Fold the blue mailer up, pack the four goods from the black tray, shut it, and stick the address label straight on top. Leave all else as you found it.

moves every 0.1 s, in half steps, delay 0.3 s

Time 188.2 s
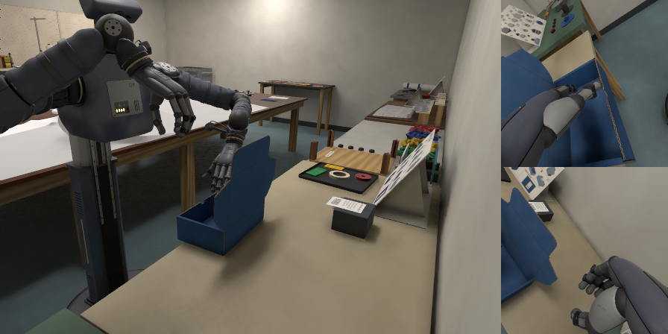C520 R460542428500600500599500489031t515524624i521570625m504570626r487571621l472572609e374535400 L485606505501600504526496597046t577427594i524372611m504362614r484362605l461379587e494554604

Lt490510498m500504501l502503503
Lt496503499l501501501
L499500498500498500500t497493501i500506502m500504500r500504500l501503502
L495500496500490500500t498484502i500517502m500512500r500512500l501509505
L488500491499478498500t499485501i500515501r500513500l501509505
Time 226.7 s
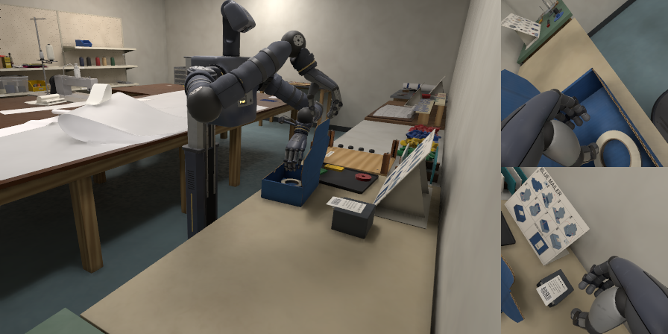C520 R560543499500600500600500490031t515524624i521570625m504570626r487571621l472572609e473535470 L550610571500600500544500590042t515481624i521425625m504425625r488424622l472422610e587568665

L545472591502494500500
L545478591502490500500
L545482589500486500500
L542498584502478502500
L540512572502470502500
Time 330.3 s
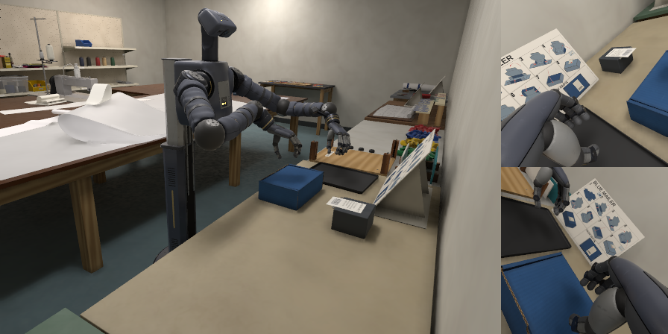C520 R546596560519598492598481496046t515516624i521577625m504578625r487578622l473581609e477561491 L601602600484594470452520586040t515480624i521426625m504426625r487425622l473423609e550571698

hold
R501500502
hold
hold
hold
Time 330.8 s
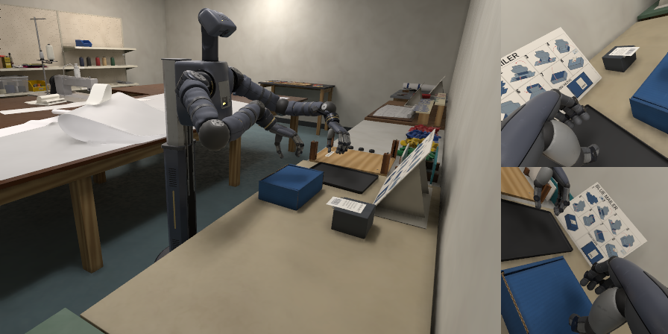C520 R545595560519598492598480496046t515516624i521577625m504578625r487578622l473581609e478561491 L601602600484594470452520585040t515480624i521426625m504426625r487425622l473423609e550571698

hold
hold
Ri500501500
Rt500497501i500504501m500496499r500499499
Rt500489502i498513502m500483490r500489496l501494500
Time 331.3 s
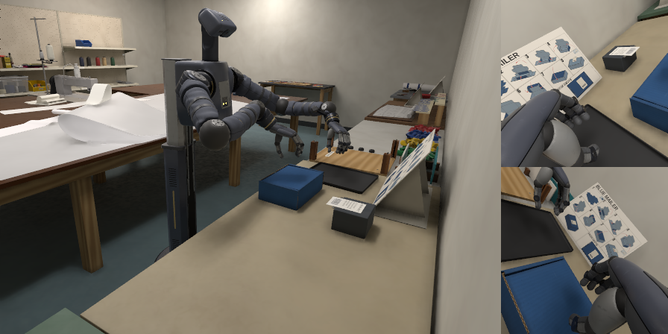C520 R545595560519598492598480496046t515516624i521577625m504578625r487578622l473581609e478561491 L601602600484594470452520585040t515480624i521426625m504426625r487425622l473423609e550571698

Rt500480501i496521501m501469471r501469479l503477494
Rt500477498i495522498m502474461r502465460l506460474
Rt500484497i496514497m502485463r503479455l505467457
Ri498506498m501495482r502493471l503485463
Rm500498493l500500480
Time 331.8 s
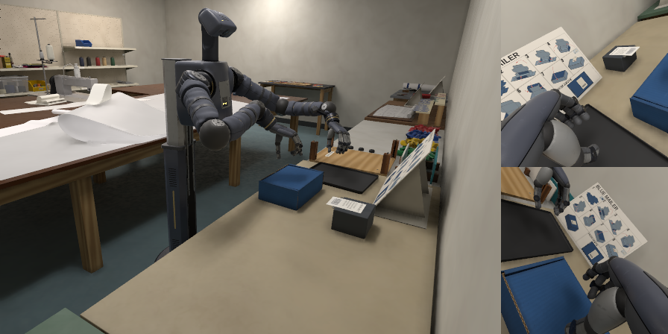C520 R545595560519598492598480496059t515500626i518596627m505552604r487554608l475563605e478561491 L601602600484594470452520585040t515480624i521426625m504426625r487425622l473423609e550571698

Rm500500496r500500498l500501493
R501500497t500507501i500497501r500500496l500500496 L499500498
R507494472499500492500t500515501i500489502 L490498491501510497500
R513490440500500483500t500515501i500489502r500500497 L480496479504520494500
R519490415503500478500t500512500i500487500 L470494470506526492500
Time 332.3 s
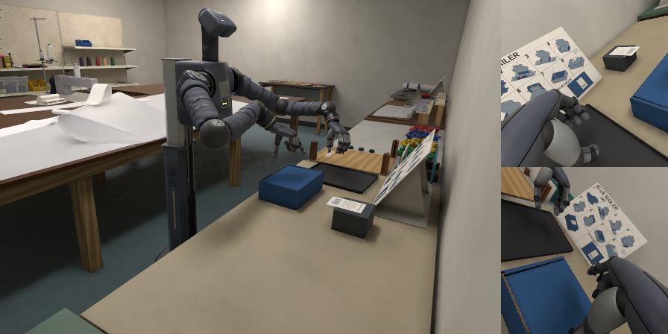C520 R546595560519598492598480496069t515490624i515605624m506543575r490540569l478539561e478561491 L601602600484594469452520585040t515480624i521426625m504426625r487425622l473423609e550571698

R523492401503498473500t500512500i500490500 L467494465507530489500
R526494398503498471500t500514500i500490500 L467494467507532489500
R526498400503500471500t500513500i500489500 L470494468507534491500
R524508400503500471500t500510500i500490500 L470494470507534491500
R522518399502500474500t500503500i500489500 L468492469506532492500
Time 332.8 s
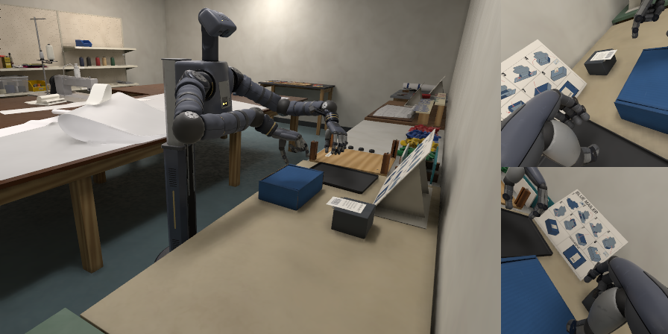C520 R551593541537593493593463496040t515511625i515587626m506543574r490540566l478539560e459554485 L594601594485596477472518594040t515480624i521426625m504426625r487425622l473423609e552570694

R516534401503500478500t500501500i500494500 L467494467506532492500
R516544407503498478500t500499500 L467494467507532489500
R517552420501498478500t501510498i501489498m500500499r500500499l501501499 L470494470507530491500
R518554430502500480500t500502500i500497500m500500501r499500500l501500500 L474496473506528492500
R524556443501500478500t501509498i501490498m500500499r500500499l500500499e510552511 L474496473506528492500
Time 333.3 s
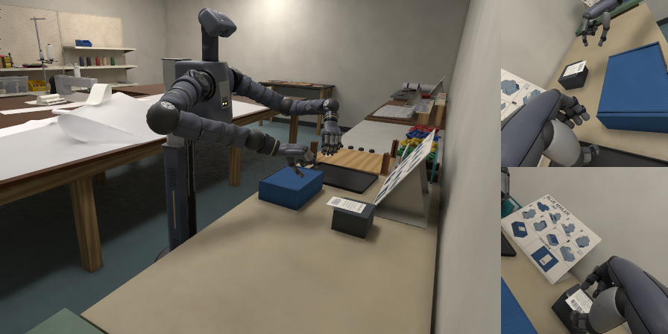C520 R557598514557582495582443496022t515521625i515573626m506543574r490540566l478539560e442548483 L586599586488598487504514599040t515480624i521426625m504426625r487425622l473423609e555568684

R532556459499500473500t499497501i499503501m500500501r500500501l500500501 L471494472506528492500
R533552478499500473500 L470494470506530492500
R528542495500500477500i499505501e522572526 L468496469506532492500
R522526503500500481500t500499500 L469494471506530492500
R510512505r500500499 L475494477506524492500
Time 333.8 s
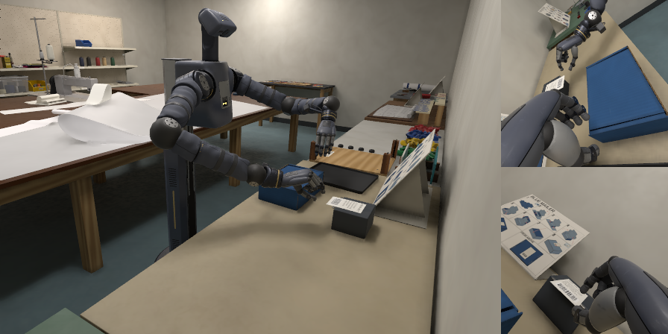C520 R565614498574567496567426496015t515525624i515568626m506543574r490540566l479539560e444564487 L578598578495600496534506594040t515480624i521426625m504426625r487425622l473423609e557565671

L481496483504516494500
L491498493501508497500
hold
hold
hold
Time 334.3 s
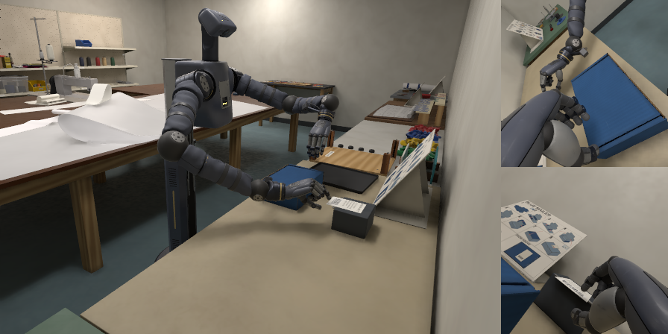C520 R568617498580560496560420496017t515524624i515569626m506543575r490540566l479539560e446570490 L572597572500600500552500585040t515480624i521426625m504426625r487425622l473423609e558562663

R500500500
hold
R513500500
R527502499
R536504500
R536504500
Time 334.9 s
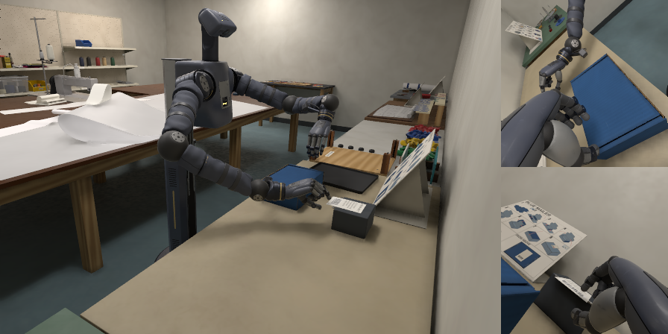C520 R568617498580560495560420496017t515524624i515569626m506543575r490540566l479539560e446570490 L572597573500600500552500585040t515480624i521426625m504426625r487425622l473423609e558562663

R523500498
R508500499
hold
hold
hold
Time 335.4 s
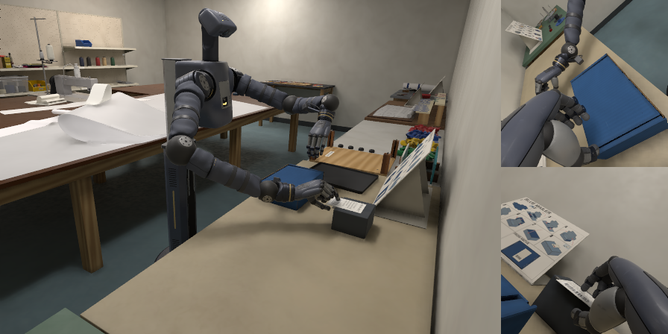C520 R576617497580560496560420496017t515524624i515569626m506543575r490540566l479539560e452574492 L572597573500600500552500585040t515480624i521426625m504426625r487425622l473423609e558562663

hold
Rt500505500i500494500
hold
Rt500505500i500493500
Rt500505500i501493500
Rt500504500i501493500
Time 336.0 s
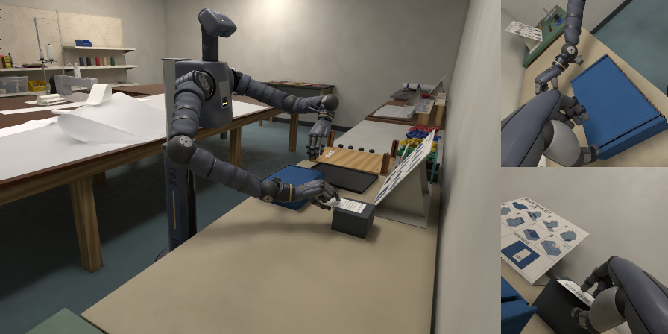C520 R576618498580560495560420496011t515528624i515565626m506543574r490540566l479539560e452574492 L572597573500600500552500585040t515480624i521426625m504426625r487425622l473423609e558562663

Rt500504500i501493500
Rt500505500i500498499
hold
Rt500505500
Rt500505500
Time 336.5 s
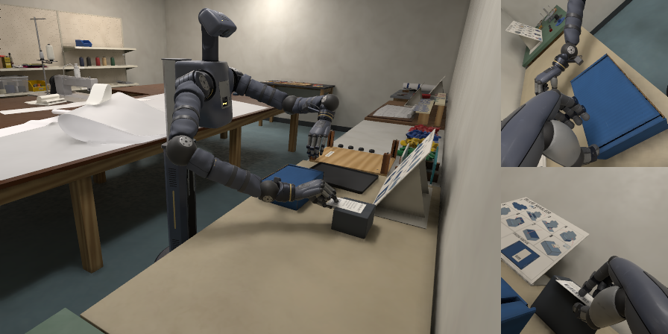C520 R576617498580560495560420496002t515534624i516559627m506543575r490540566l479539560e452574492 L572597573500600500552500585040t515480624i521426625m504426625r487425622l473423609e558562663

Rt500505500
hold
Rt500504498i501494498m500500499l500500499
Rt501507497i502490497m500500497r500500497l500500497
hold
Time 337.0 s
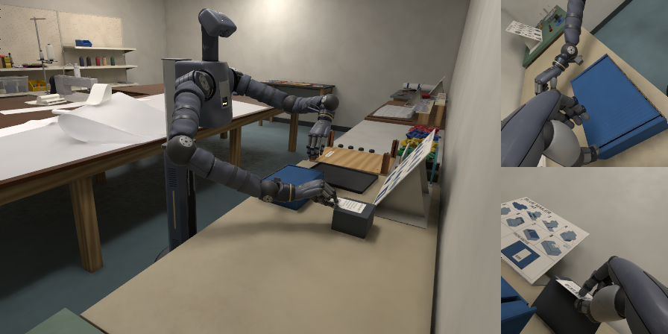C520 R576618498580560495560420496000t515540625i516560626m506543575r490540566l479539560e452574492 L572597573500600500552500585040t515480624i521426625m504426625r487425622l473423609e558562663

Rt501506498i502489497m500500497r500500497l501500497
Rt501507497i502488496m500500497r500500497l501501498
Rt501509497i502487496m500500497l501501498
Ri502487495m500500497r500500497l500500498
Rt501511496i502486495m500500497l500500498
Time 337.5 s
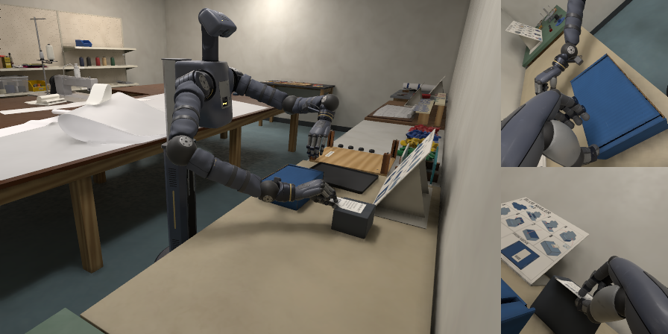C520 R576617497580560495560420496000t515542624i516558626m506544571r490540563l479539556e452574492 L572597573500600500552500585040t515480624i521426625m504426625r487425622l473423609e558562663

Rm500500497r500501497l500500498
Ri502486495m500500497l500501498
Rm500500497r500501498l500501498
Rr500501498
R499502503m500501498l500501499
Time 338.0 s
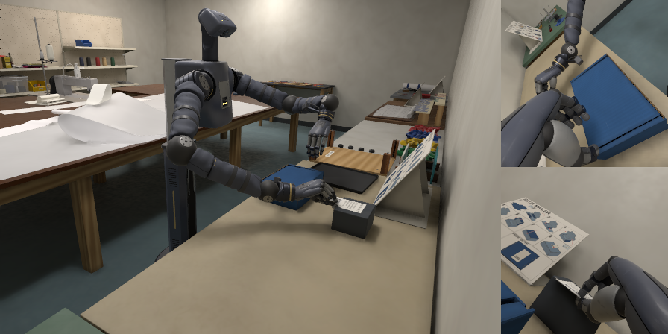C520 R576617497580560495560420496000t515543623i517557625m506544566r490540558l479540553e452574492 L572597573500600500552500585040t515480624i521426625m504426625r487425622l473423609e558562663

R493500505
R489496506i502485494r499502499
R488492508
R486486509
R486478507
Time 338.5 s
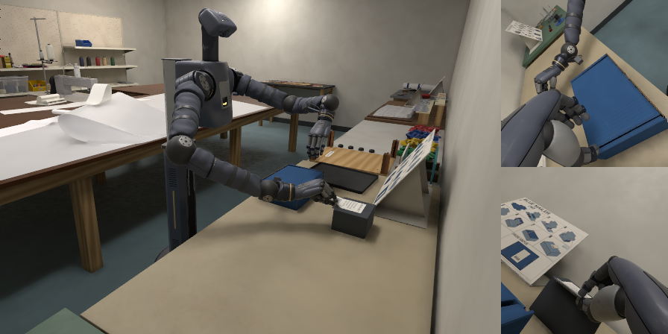C520 R576617498580560495560420496000t515544623i516557626m507545563r490542556l478542551e451574492 L572597573500600500552500585040t515480624i521426625m504426625r487425622l473423609e558562663

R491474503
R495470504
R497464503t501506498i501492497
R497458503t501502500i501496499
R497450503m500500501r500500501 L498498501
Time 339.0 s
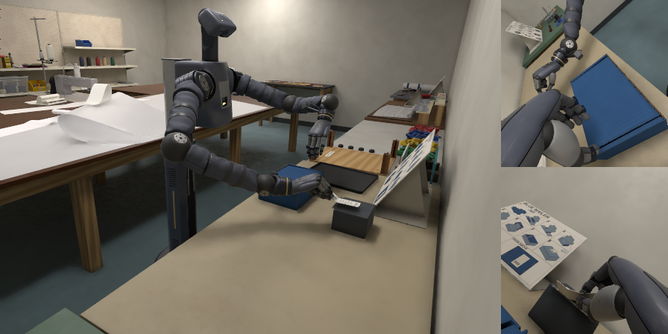C520 R573611499580560495560420496000t515544623i516554625m507545563r490543556l478542551e448571490 L572597573500600500552500585040t515480624i521426625m504426625r487425622l473423609e558562663

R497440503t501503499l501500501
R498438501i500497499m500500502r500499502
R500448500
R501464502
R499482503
